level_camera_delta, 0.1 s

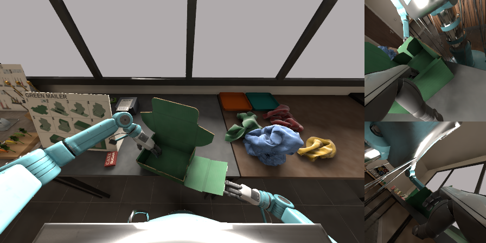R 183 606 130, -79 53 31, -50 -85 19, 53, tips 15 13 125, 21 81 126, 4 81 125. L -174 582 301, -7 100 4, -94 -8 34, 89, tips 15 5 124, 21 -99 125, 4 -99 125. Base. Head 0 49. Camera 1453, 0 75 66, 100 0 0

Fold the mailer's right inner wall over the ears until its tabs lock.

R494475506500500501501t500500500i500500500m500500500 L499509498500500503503t500500500i500500500m499493501 B500500500 E501500
